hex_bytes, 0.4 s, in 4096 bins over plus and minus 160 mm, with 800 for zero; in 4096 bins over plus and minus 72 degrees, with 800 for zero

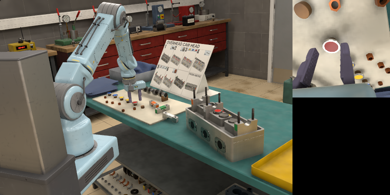R -120 491 1454, 0 100 0, -94 0 -34, 40. Base. Camera 535, -3 32 95, 100 9 0

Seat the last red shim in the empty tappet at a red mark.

7FE7F4858800800800701800800800
